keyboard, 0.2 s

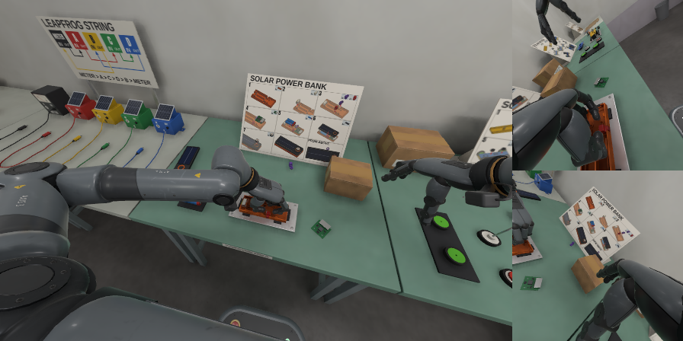R 346 350 241, 0 100 0, -13 0 99, 96, tips 17 -13 122, 29 106 123, 6 107 125, -18 107 121. L 39 498 288, 0 100 0, -100 0 -7, 9, tips 17 -28 107, 26 -64 109, 6 -43 75, -13 -40 66. Base. Camera 533, 0 74 68, 100 0 0

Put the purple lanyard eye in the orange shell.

L> r4
